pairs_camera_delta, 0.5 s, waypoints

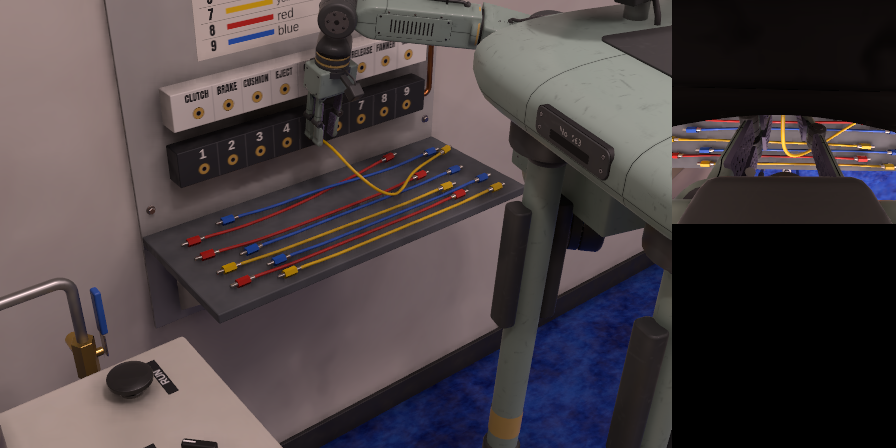R -24 -181 1594, -11 74 66, 80 -33 51, 31. Base. Camera 1637, -1 -85 -53

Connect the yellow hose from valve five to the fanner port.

position x=+70 y=-23 z=-2 rotation rx=-2.5 ry=+12.5 rz=+7.6 | base forward=+0 left=+0 turn_left=+0.0
